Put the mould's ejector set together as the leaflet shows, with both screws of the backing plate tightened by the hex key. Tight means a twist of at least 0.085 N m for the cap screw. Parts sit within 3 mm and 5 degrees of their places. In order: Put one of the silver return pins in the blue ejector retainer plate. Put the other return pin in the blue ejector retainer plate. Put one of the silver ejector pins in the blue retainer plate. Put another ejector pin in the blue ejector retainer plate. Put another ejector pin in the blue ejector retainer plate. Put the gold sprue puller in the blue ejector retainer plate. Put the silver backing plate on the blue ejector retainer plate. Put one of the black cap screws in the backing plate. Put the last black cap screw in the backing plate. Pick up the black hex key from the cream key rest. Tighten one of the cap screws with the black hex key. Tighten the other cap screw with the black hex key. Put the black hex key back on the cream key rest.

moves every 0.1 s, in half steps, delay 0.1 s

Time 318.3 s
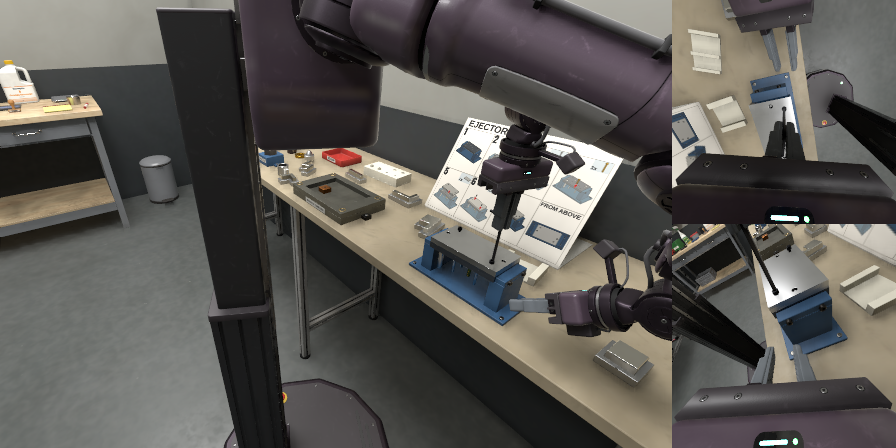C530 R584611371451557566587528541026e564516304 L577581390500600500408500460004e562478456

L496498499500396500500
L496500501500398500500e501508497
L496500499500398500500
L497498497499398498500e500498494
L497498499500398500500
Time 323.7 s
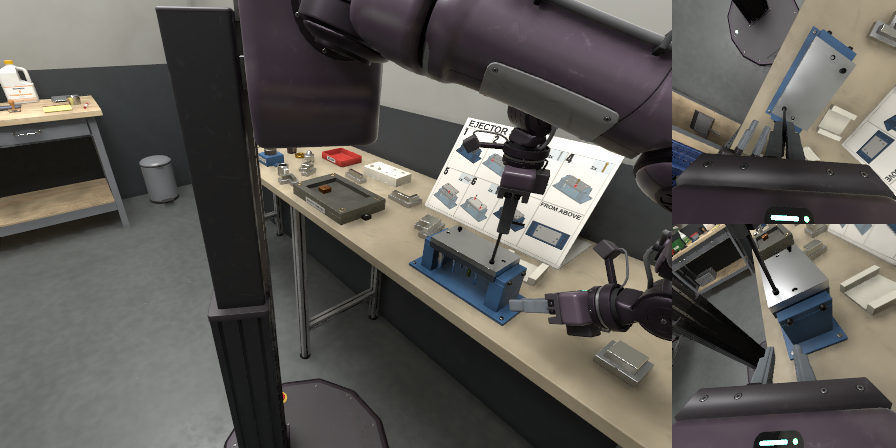C530 R584611371451557566587528541026e564516304 L578582389500600500557500582004e563485456

L494502502499600498500
L495502504499602498500
L495502504502602499500
L497502503502600499500
L497502503501600497500
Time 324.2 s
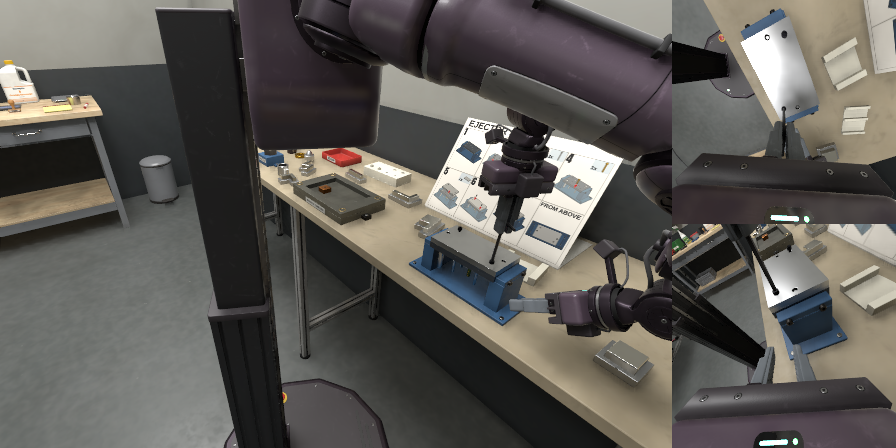C530 R584611371451557566587528541026e564516304 L577582389500600499600500501004e562477453

L497502503499596498500
L498502505499574498500e492476484
L498502505499554498500
L498502505501566497500
L497502503502588499500
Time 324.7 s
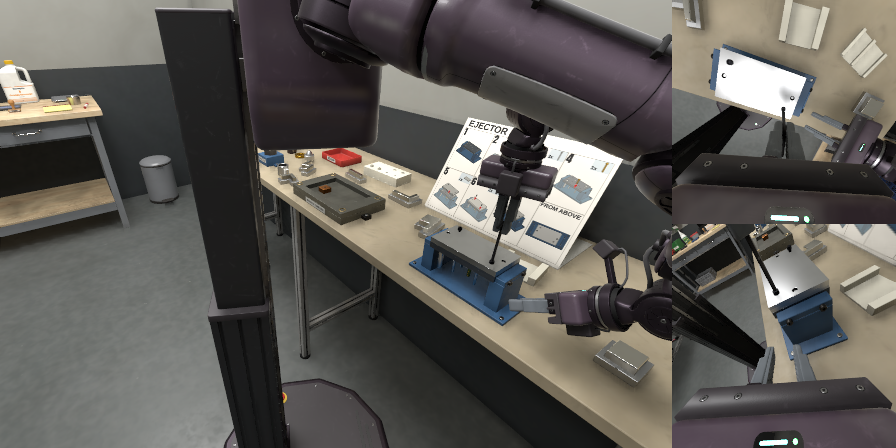C530 R584611371451557566587528541026e564516304 L577582389500600499572500431004e560470449

L498502505500598500500e497492491
L498502505499600498500e503504501
L498502505499602498500e503506503
L498502505499600498500e503508501
L498502505500600500500
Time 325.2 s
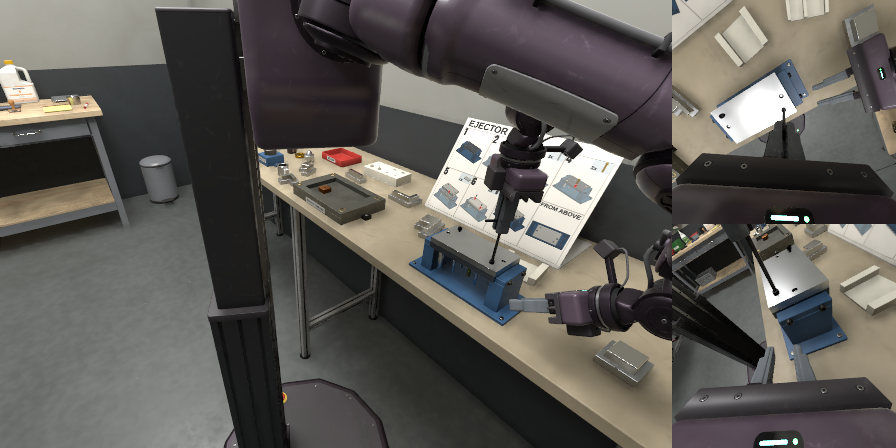C530 R584611371451557566587528541026e564516304 L577582390500600500490500400004e559467448

L499502504500600500500e501504496
L499502504500602500500e504510505
L499502504500594500500e503506501
L498502505499558498500
L497502503499520498500
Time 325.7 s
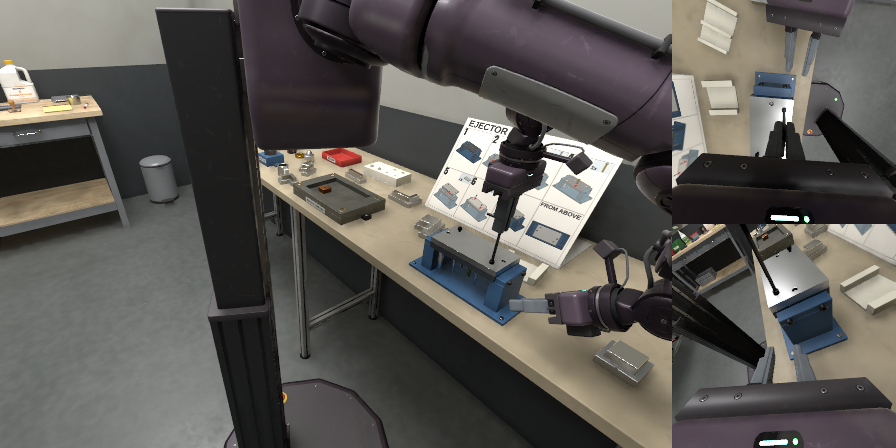C530 R584611371451557566587528541026e564516304 L577582390500600500414500449004e559467448

L497502503500504500500
hold
hold
L499502503500516500500
L499502503500532500500e505514502
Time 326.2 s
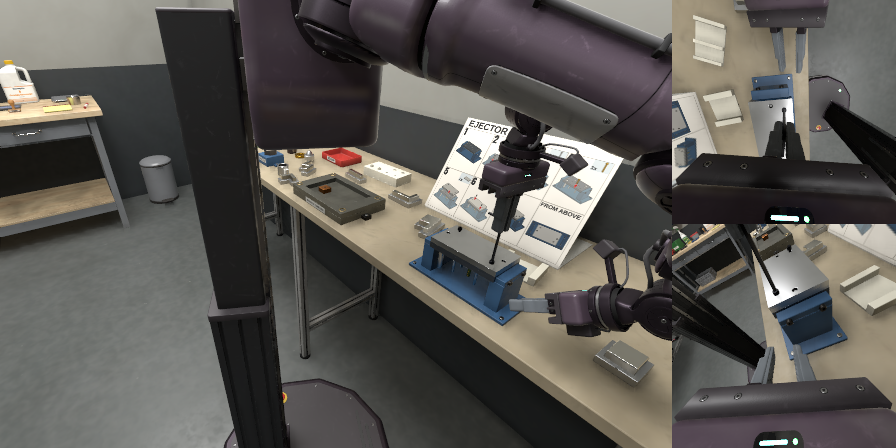C530 R584611371451557566587528541026e564516304 L577582390500600499410500457004e558467448

L499502503500538500500
L499502503500536500500
L497502503500522500500
hold
hold
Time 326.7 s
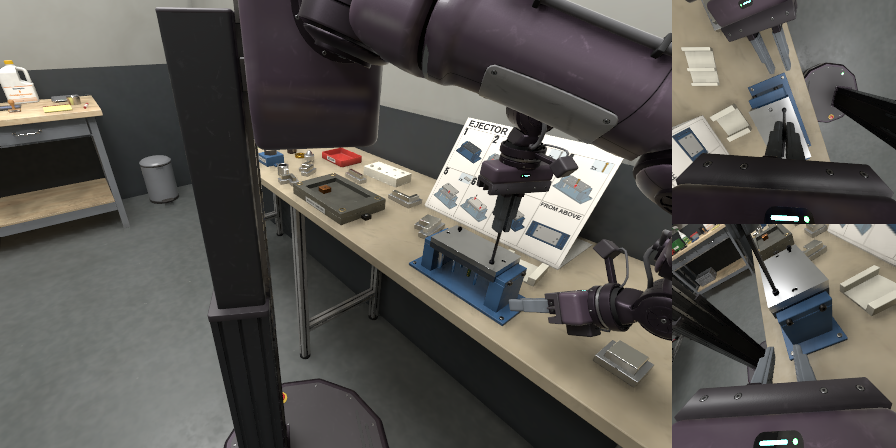C530 R584611371451557566587528541026e564516304 L577583390499600499401499485004e558466448

L499502503500516500500e503508497
L499502503500532500500e505514502
L499502503499538498500
L499500503499536498500
L499500503502522499500
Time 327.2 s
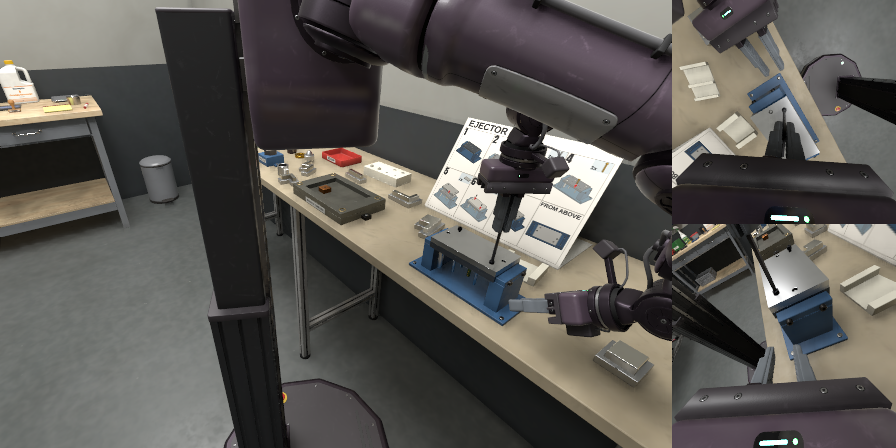C530 R584611371451557566587528541026e564516304 L577583390500600499400500505004e559467448

hold
hold
hold
L499498503499516498500e503508503
L499500503499532498500e506516506
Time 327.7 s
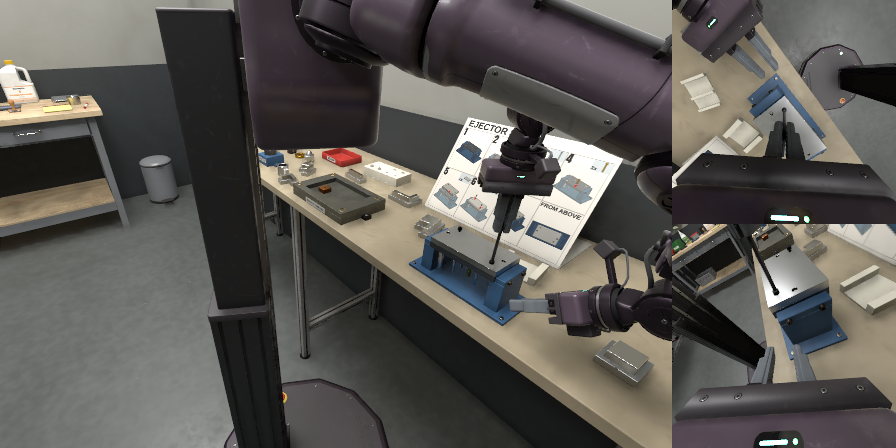C530 R584611371451557566587528541026e564516304 L577583390499600500401499515004e558466447

L499498503500538500500
L499498503500536500500
L498498501499522498500
L498498501499508498500
hold
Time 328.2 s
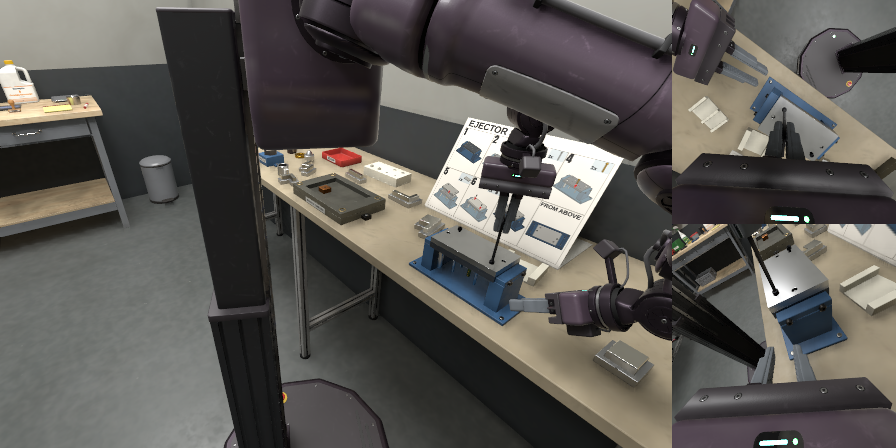C530 R584611371451557566587528541026e564516304 L578583390500600500409500542004e558467448

L498498501500500500500
hold
L497498503499502498500
L497498503499516498500e502506499
L499498503500530500500e504510505
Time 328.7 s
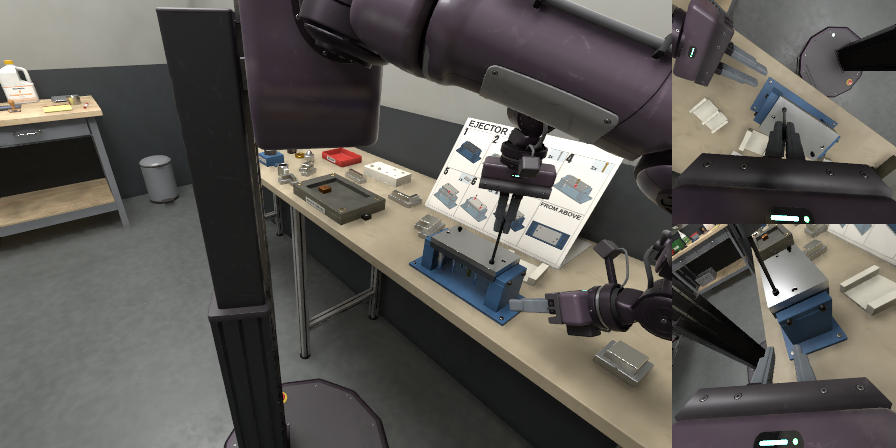C530 R584611371451557566587528541026e564516304 L578583390500600500410500544004e558466448

L499500503500538500500
L498500501500536500500
L498500501500522500500
hold
hold
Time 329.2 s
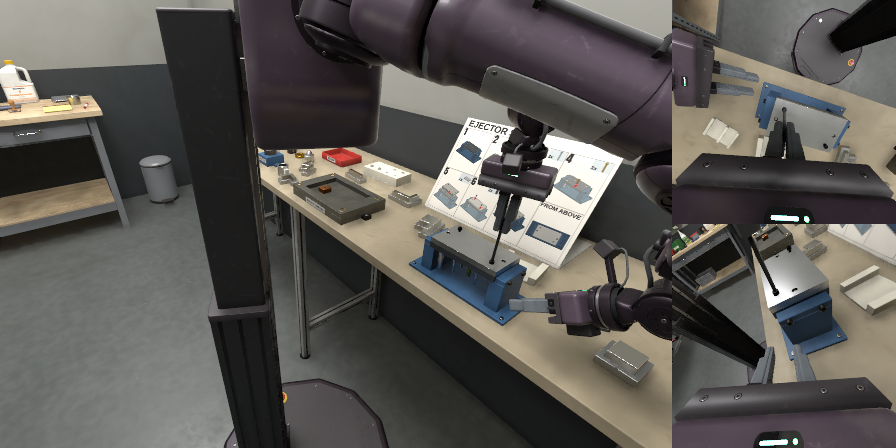C530 R584611371451557566587528541026e564516304 L578583390499600500426500567004e558466447

L496500501499516498500e507516508
L498500501499532498500
L498500501500538500500
L498498501500536500500
L498498501499522498500
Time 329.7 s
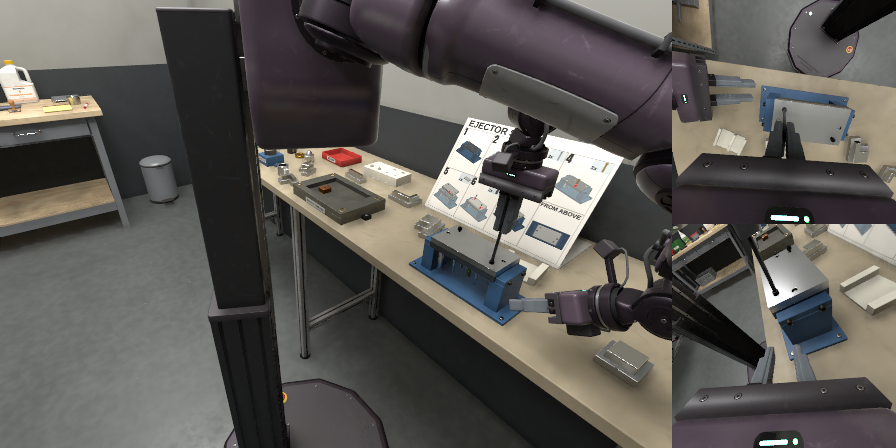C530 R584611371451557566587528541026e564516304 L578583390499600500441500581004e558467447

hold
hold
hold
hold
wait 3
L498498501500516500500
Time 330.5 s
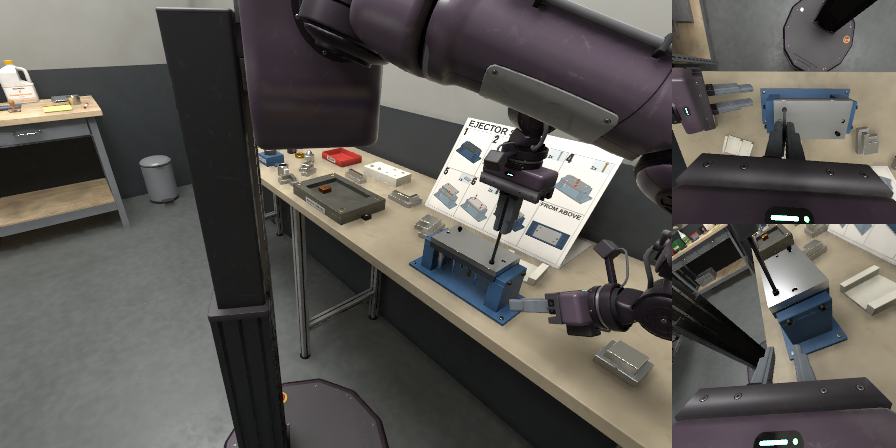C530 R584611371451557566587528541026e564516304 L578583390500600500449500586004e558466446

L498498501500534500500
L498498501499540498500
L499498503499536498500
L499498503500522500500
hold
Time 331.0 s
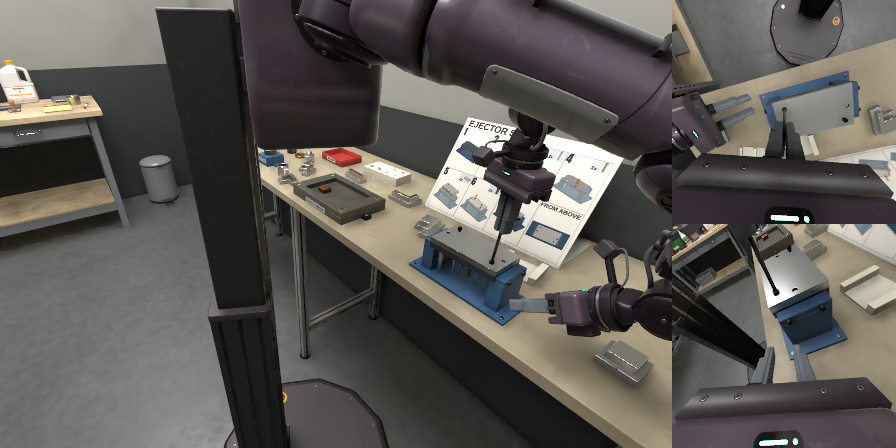C530 R584611371451557566587528541026e564516304 L578583390500600500476500597004e557464444

hold
L498498501499514498500
L498498501499530498500
L498498501499536498500
L498498501499534498500
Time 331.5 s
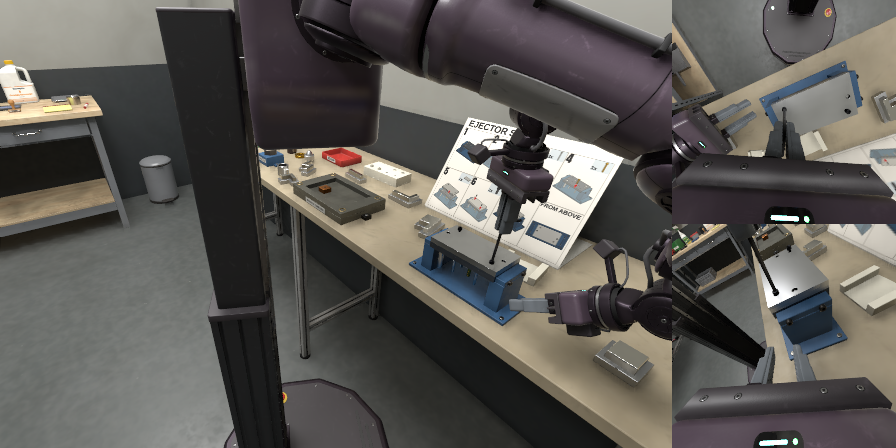C530 R584611371451557566587528541026e564516304 L578583390500600500492500600004e556463443

L499498503500520500500
L497498503500506500500
hold
hold
hold
hold
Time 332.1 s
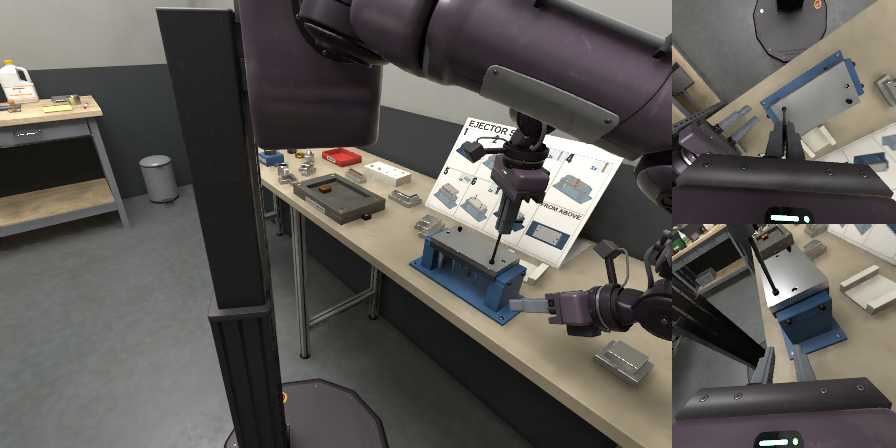C530 R584611371451557566587528541026e564516304 L578583390500600500504500600004e555461442

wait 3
L496496501
L496494501500496500500
L496490501
L496490501500496500500
L497494503
L497498503500492500500
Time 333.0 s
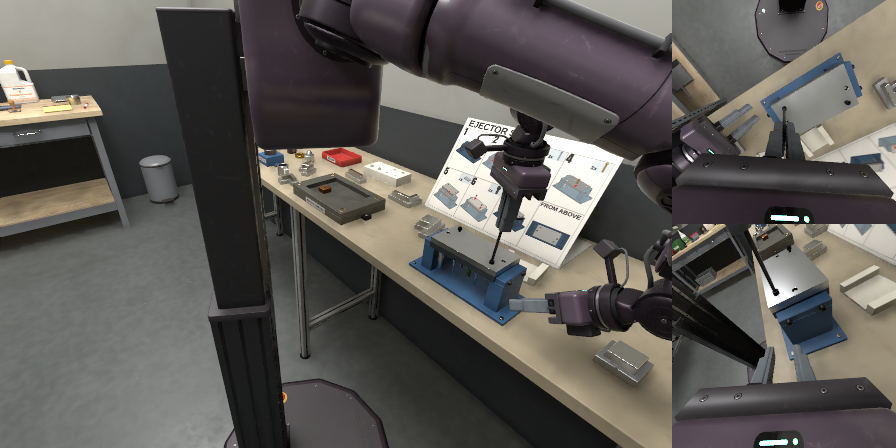C530 R584611371451557566587528541026e564516304 L578581390500600500501500600004e555460442

L497500503500458500500
L497500503500420500500
L497498503500404500500
L497498503499402498500
L495498504499400498500
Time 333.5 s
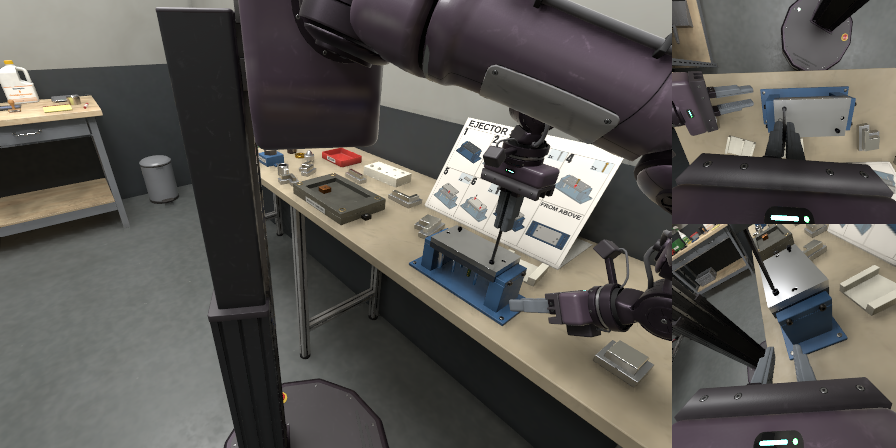C530 R584611371451557566587528541026e564516304 L578581390500600500444500583004e558465447

L495498504500400500500
L494500502500402500500
L494500502500402500500
L494498502500400500500
L496498501500400500500
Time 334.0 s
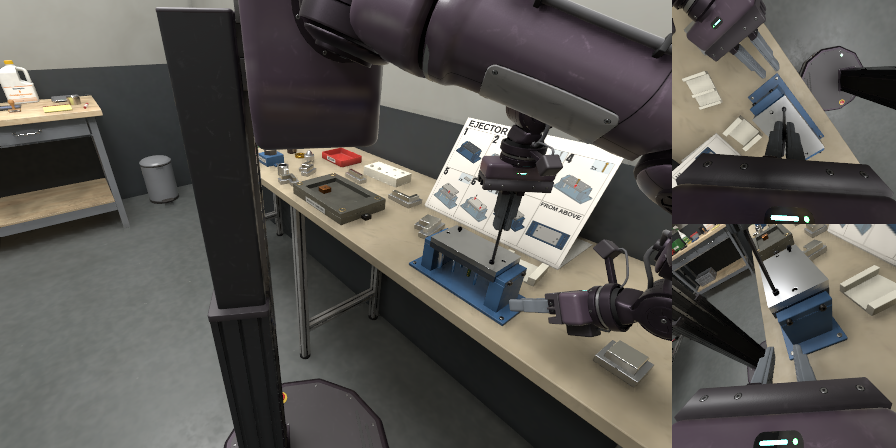C530 R584611371451557566587528541026e564516304 L577581390500600500400500503004e561474453

L496500499500402500500
L496500499499402498500
L496498499499400498500
L496498499500400500500e503526503
L496498501500402500500e501506496
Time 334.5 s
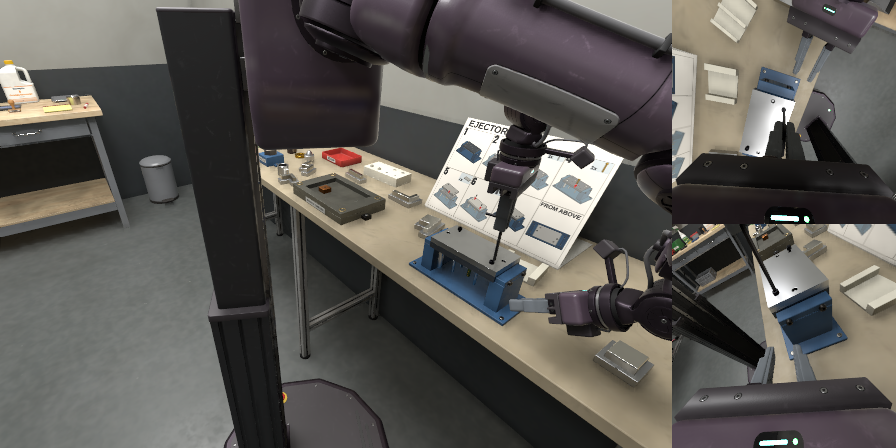C530 R584611371451557566587528541026e564516304 L577581390500600499440500420004e563483457

L496498499500402500500e501504496
L496498499500400500500e500498494
L497498499500400500500e501502496
L498498501500402500500e500500494
L499500503500402500500e501504496
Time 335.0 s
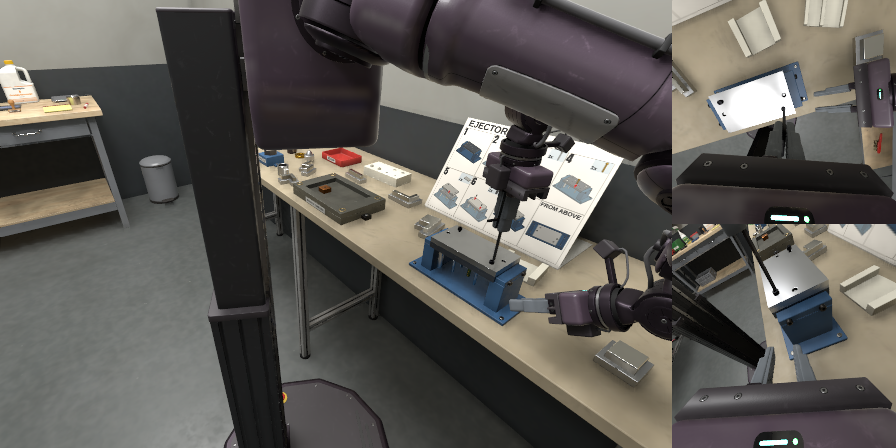C530 R584611371451557566587528541026e564516304 L577581389500600500530500405004e563484456

L500500500500400500500e501500496
L500498500498406501500
L498498501500444500500
L497500503500482500500
hold
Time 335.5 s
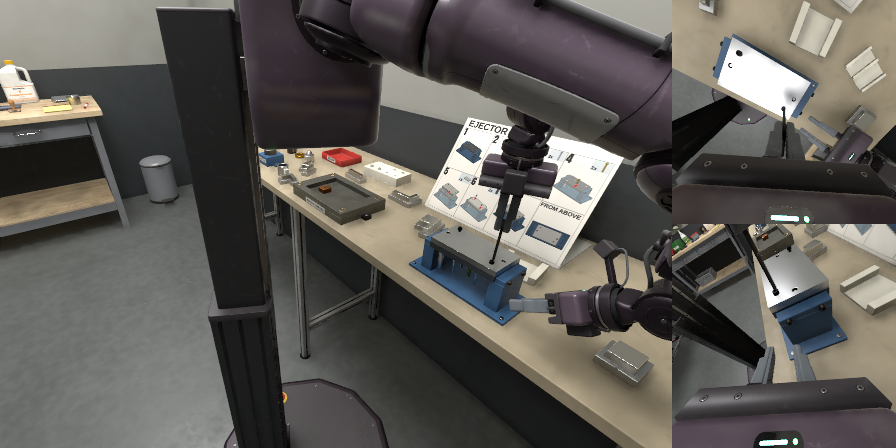C530 R584611371451557566587528541026e564516304 L577581389500600500586500449004e563485457

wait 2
L496498501
hold
L496498501e499492492
Le499488490
L496498501
hold
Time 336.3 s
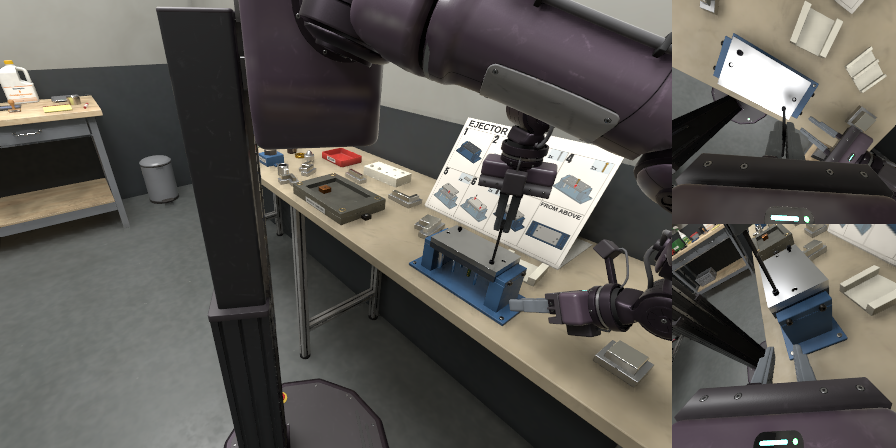C530 R584611371451557566587528541026e564516304 L577581389500600500586500449004e563484456

hold
hold
L497500503
L494500502
hold
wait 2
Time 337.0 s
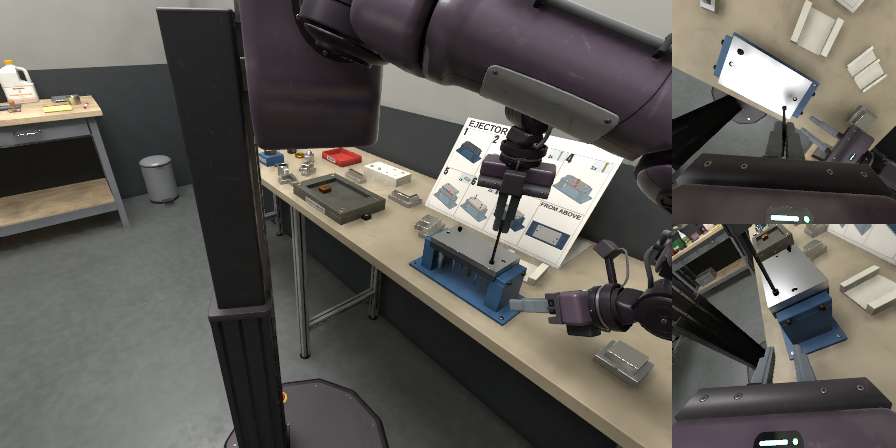C530 R584611371451557566587528541026e564516304 L576582389500600500586500449004e563484456

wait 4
L498498501
L498496501
hold
hold
hold
L499500503
hold
hold
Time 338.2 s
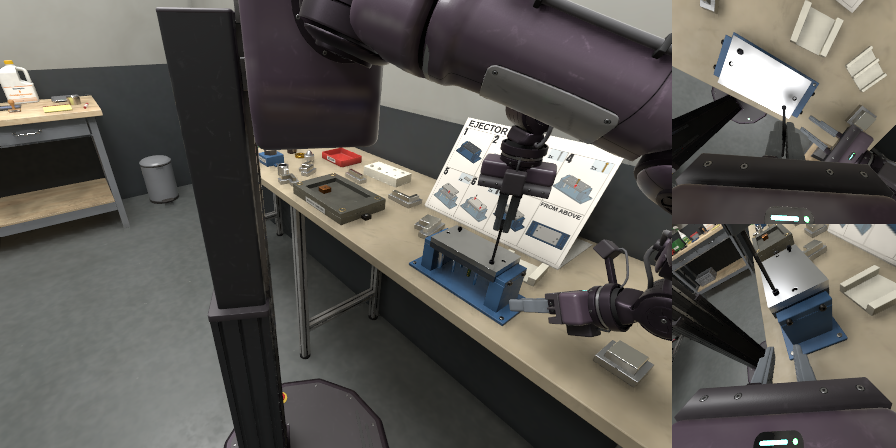C530 R584611371451557566587528541026e564516304 L577581389500600500586500449004e563484456

L497500503
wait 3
L498500501
hold
L496500501
L496500501
L497502503
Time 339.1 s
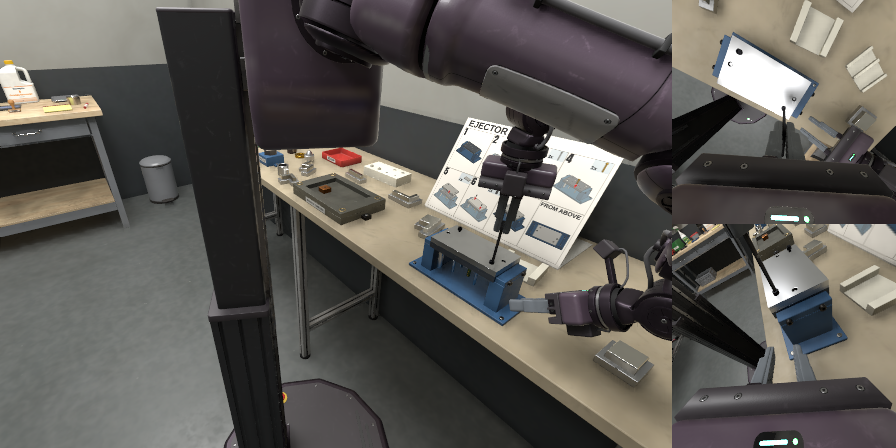C530 R584611371451557566587528541026e564516304 L577582389500600500586500449004e563484456

L497502503
hold
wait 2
L497500503500508500500
L497500503500518500500
L497500503499522498500
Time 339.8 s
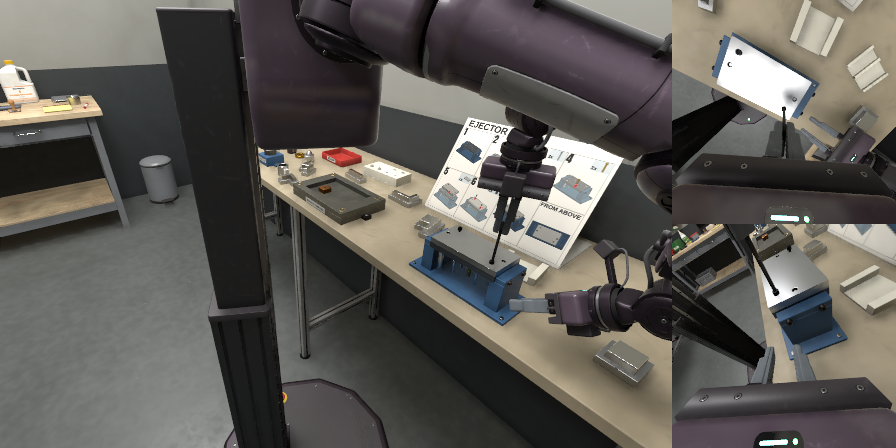C530 R584611371451557566587528541026e564516304 L577583389500600500585500447004e563484456

L497500503499522498500
L497502503500514500500
hold
hold
L499502503500518500500
